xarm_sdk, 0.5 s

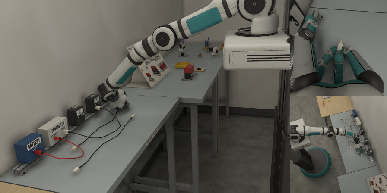R 707 -321 23, 0 -82 -57, -59 46 -66, 68, tips 0 -91 147, -13 4 123, 9 11 149, 13 -17 92, -8 -7 148. Base. Camera 145 1174 610, 26 -91 -33, -96 -25 -7
arm.set_servo_cartesian([707.2, -321.2, 22.8, -130.7, -28.9, -157.5])
arm.set_gripper_position(368)
arm.move_thumb(0.0, -91.2, 146.5)
arm.move_index(-13.1, 4.0, 122.5)
arm.move_middle(8.8, 11.3, 148.5)
arm.move_ring(12.6, -17.0, 92.4)
arm.move_little(-8.0, -6.6, 148.2)
base.move(0.0, 0.0, 0.0)

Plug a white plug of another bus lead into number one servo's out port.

arm.set_servo_cartesian([674.3, -343.5, 60.6, -126.3, -25.0, -153.1])
arm.set_gripper_position(289)
arm.move_index(-14.4, 4.3, 120.9)
arm.move_middle(0.4, 4.2, 142.9)
arm.move_ring(12.6, -16.7, 93.1)
arm.move_little(1.5, -0.9, 142.6)
